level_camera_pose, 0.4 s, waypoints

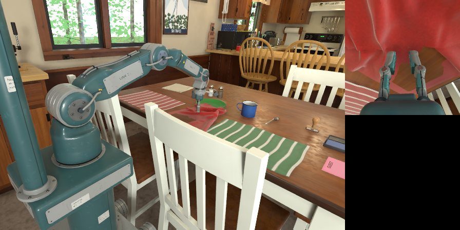R 160 425 1086, 0 100 0, -7 0 -100, 20. Base. Camera 1232, 1 39 92, 100 -3 0
R540606521500600500493500400020 B500500500

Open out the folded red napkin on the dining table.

R541604509500600500493500400019
